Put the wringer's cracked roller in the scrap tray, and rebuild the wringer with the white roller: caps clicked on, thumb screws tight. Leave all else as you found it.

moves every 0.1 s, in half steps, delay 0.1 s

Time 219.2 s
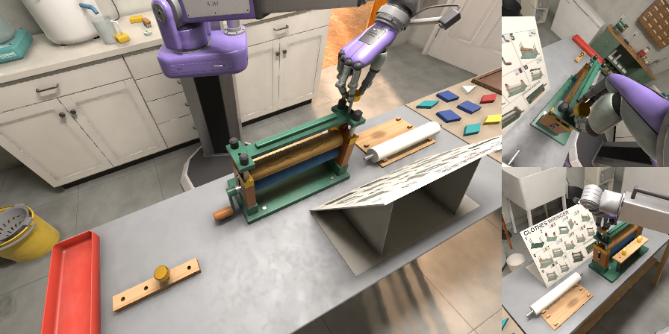C550 R555576368500600500411500454023t515528621i524566623m506566622r491531575l483531566e557530399

Rt504533485i497480494m499483493r500499496l501499496
Rt503529487i497482495m500485494r500499496l501499496
Rt502523491i498485496m500488496r500499496l501500496
R498498501502496499500t501516495i499489498m500492498r500499496
R498498501502488499500t501513496i499491498m500494498r500499496l500500498
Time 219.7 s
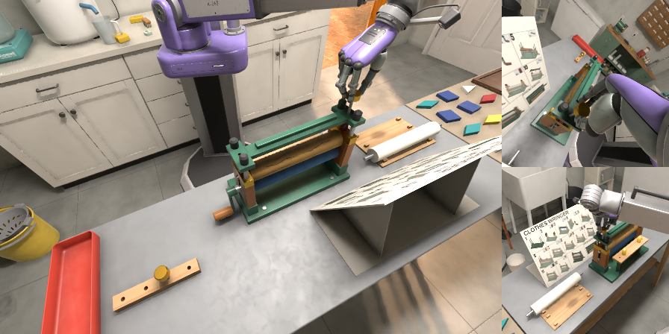C550 R555576368500600500411500454024t515527622i524566623m506567623r492529570l484530560e557530399

R498498501500476500500t501511497i498492498m500494498r500499496l500500498
R498498501500466500500t501509498i498494499m500496499r500500496
R498498501499462498500r500500496l500501499
R499500503499460498500t501514496i499492498m500494498
R499500503500458500500t501516495r500500497
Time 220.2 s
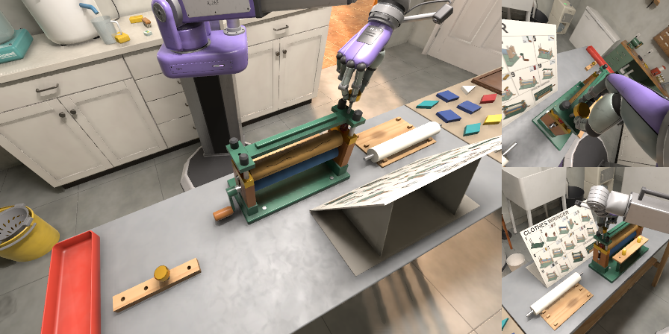C550 R555576368500600500425500433025t515526622i524566623m506567623r492528565l483530557e553529403

R498498501500458500500i499491498m500493498l501500500
R498498501499458498500t501518494i498489498m499491497
R496500501499460498500t502521493i498487497m499490496
R496500501500460500500
R496498501500460500500t502519494i498488497
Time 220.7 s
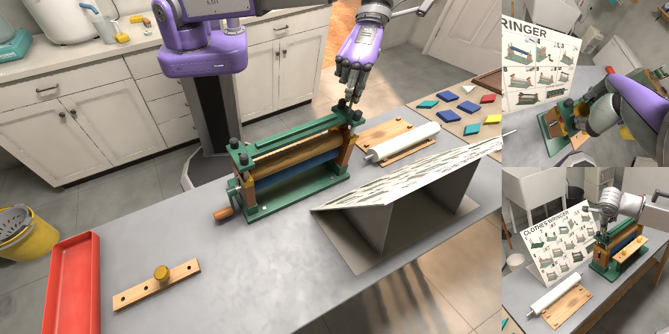C550 R555576368500600500455500411024t515527622i524565623m506566623r492528564l483531556e545530408

R496498501499458498500m500491497
R496498501499458498500t501521493
R498498501500458500500
R498498501500460500500
R498496501499460498500
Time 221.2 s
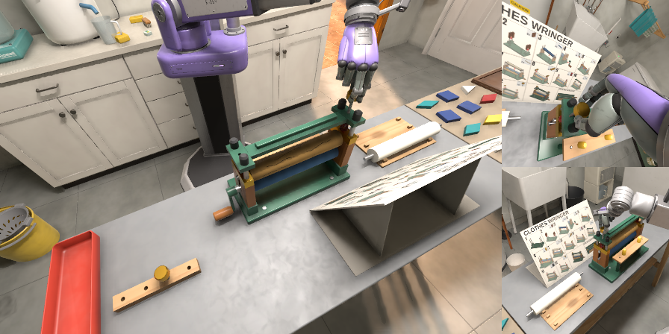C550 R555576368499600500490500400024t515527622i524565623m506566623r492528564l483531556e535530411

R496496501499460498500
R497496503500458500500
R498496501500458500500
R498496501502458499500
R498496501501460497500t501519494
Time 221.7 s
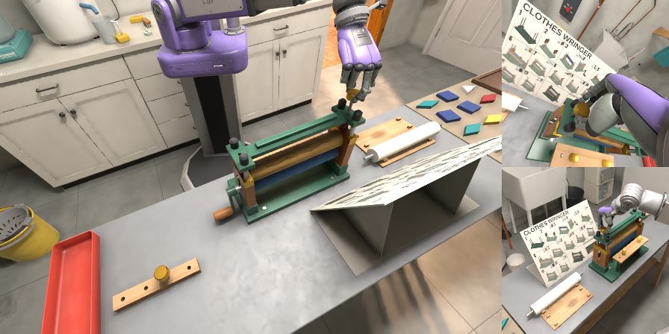C550 R555576369499600500527500404024t515527622i524566623m506567623r492528564l483531556e526530410

R498496501499460498500
R498496501499460498500
R497496499500458500500t501518494m500492497
R497496499500458500500
R498496501500460500500t501517494i498489497
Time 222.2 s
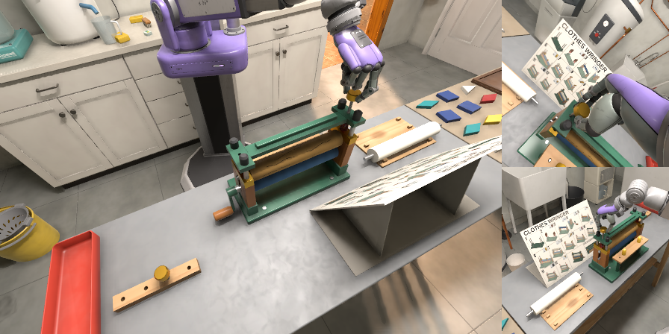C550 R556576368499600500560500420024t515526622i524565623m506567623r492528564l483531556e518530406

R496496501502460499500
R496496501502458499500t502518494i498489498
R496496500502458499500t503521493i498489498m500491497
R496498500500460500500t503522492i498487497m500490496
R496498500500460500500t503520493i498488497
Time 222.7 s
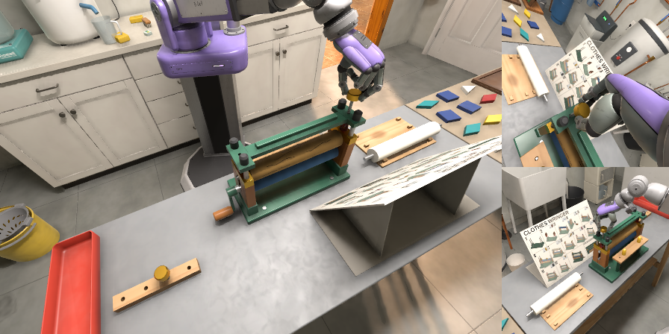C550 R555575368500600500585500447024t514526622i524565623m506567623r492528564l483531556e513530399

R496498501500458500500t503518494i498489497m500491497
R496496500502458499500t503517495m500492498
R496498501502460499500m500492497
R498498501502460499500t503519494m500491497
R498498501500460500500
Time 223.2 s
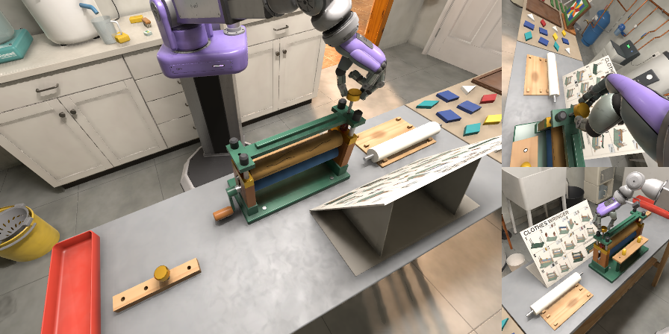C550 R555575368500600500598500480024t514526622i525565623m507567623r492528564l483531556e511530390

R498498501500458500500
R496498501500458500500
R496496500500460500500
R496496501501464502500
R498496501503472501500
